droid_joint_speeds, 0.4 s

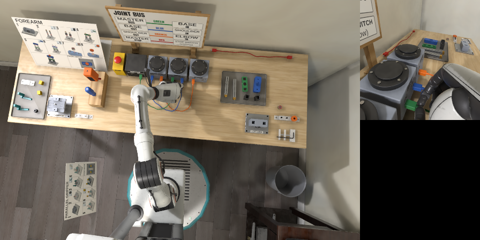R joints -15 18 109 -72 66 134, 669 -12 836, 46 -2 -89, -8 -100 -2, 0, tips 24 56 154, 26 77 156, 9 62 98, -14 58 88, -30 56 79. Torso joints 357. Base. Camera 273 -74 2205, 14 1 -99, 5 -100 0

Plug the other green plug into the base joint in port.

[-0.01, -0.06, 0.08, -0.01, -0.01, 0.04, 1.00, -0.001, -0.008, 0.001, -0.002, 0.009, 0.002, 0.000, -0.001, 0.004, 0.000, 0.000, 0.005, -0.002, 0.000, 0.003, 0.000, 0.001, 0.000, 0.001]
